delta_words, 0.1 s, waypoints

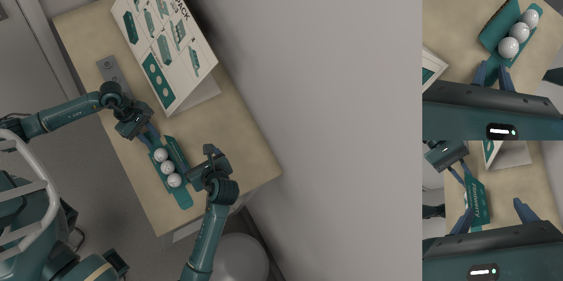R 77 1346 358, -25 76 60, 87 -10 49, 88. L -58 1461 443, 54 75 -38, -58 0 -82, 26. Base. Camera 1478, 8 95 29, 100 -8 0

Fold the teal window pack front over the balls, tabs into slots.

R left 30 down 13 near 17 open 5 L down 14 tipleft 1 B500501500
